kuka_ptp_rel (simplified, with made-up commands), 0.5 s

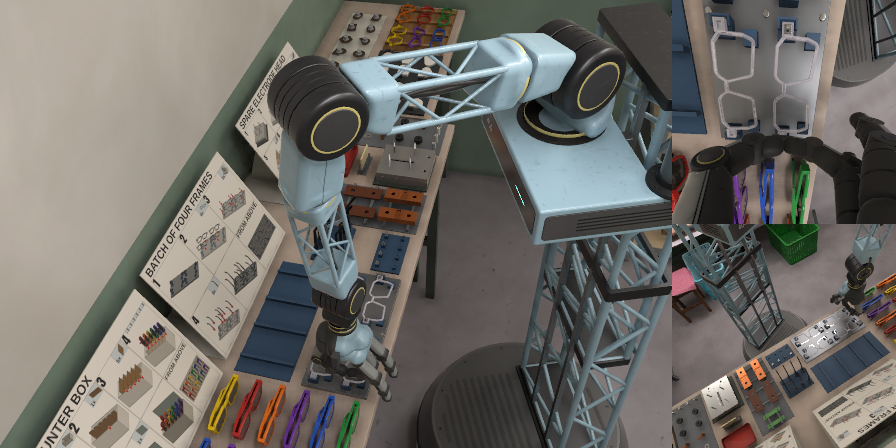R joints -23 72 -5 116 -31 -9 -105, 503 148 51, 0 0 -100, -92 38 0, 0, tips 0 -11 158, 30 94 176, 0 8 160, -30 95 176. Torso joints 852. Camera 532 1026 1390, -3 -71 -71, -99 11 -7

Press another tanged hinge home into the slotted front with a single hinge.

PTP_REL {A1 -0.11, A2 1.58, A3 0.14, A4 -1.62, A5 0.44, A6 0.06, A7 -0.16}
SET_torso({t1 2.9})
